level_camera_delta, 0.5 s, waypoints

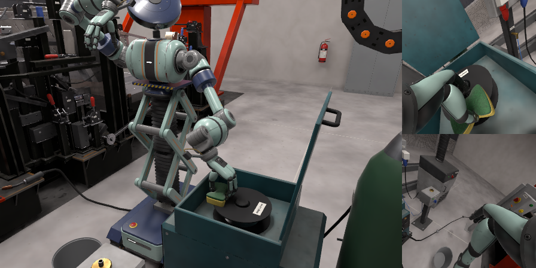R -374 88 1129, 0 100 0, -47 0 -88, 96, tips 15 -12 123, 21 106 124, 4 106 125, -13 107 122. L 78 556 817, 0 100 2, -89 -1 45, 33, tips 14 -14 125, 21 -63 126, 4 -62 126, -13 -58 123. Camera 1351, 0 37 93, 100 -1 0

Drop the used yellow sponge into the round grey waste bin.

R501500499 L517502532500500500485t501488499i500504499m501503500r501504499
